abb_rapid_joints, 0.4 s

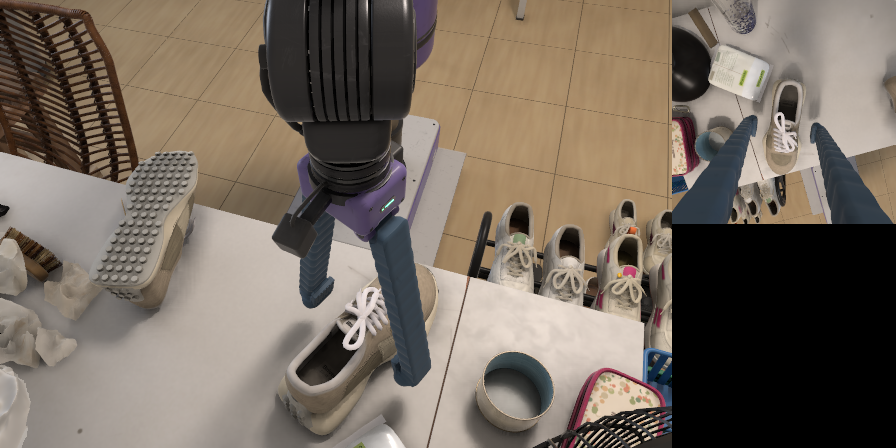R joints -18 49 90 0 41 40, 773 233 79, 1 0 -100, -39 -92 0, 133. Torso joints 204. Camera 1029 338 695, -52 -25 -81, -34 94 -7
MoveAbsJ [-17.5,48.7,90.1,-0.2,40.8,40.4], vmax, fine, tool0;
g_MoveTo 132.9;
Set_torso [204.3];

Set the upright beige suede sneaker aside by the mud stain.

MoveAbsJ [-17.6,44.8,88.9,-0.4,46.4,40.6], vmax, fine, tool0;
g_MoveTo 172.9;
